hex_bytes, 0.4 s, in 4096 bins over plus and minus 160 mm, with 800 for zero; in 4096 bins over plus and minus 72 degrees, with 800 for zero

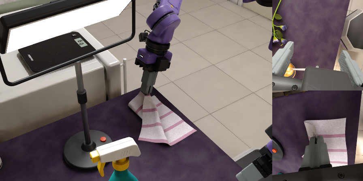R 34 618 766, -20 95 -22, 80 29 53, 2. L 240 492 379, -19 94 29, 83 0 55, 94. Camera 1448, 0 63 77, 100 0 0

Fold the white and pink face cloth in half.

8559579596B77FA81AFB27FF800800800800800000
